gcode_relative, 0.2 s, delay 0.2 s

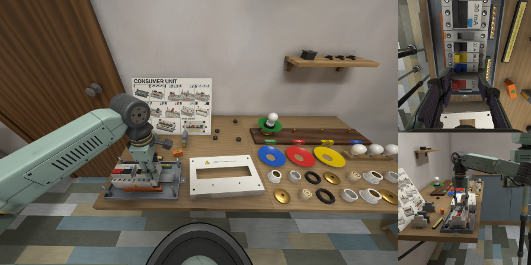R 514 165 97, 0 0 -100, 100 -1 0, 44. Base. Head 0 42. Camera 240 0 517, 74 0 -67, 0 -100 0

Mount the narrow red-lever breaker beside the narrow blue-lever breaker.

G91 G1 X0.7 Y1.2 Z-2.6 A0.0 B0.0 C0.0 S34.8
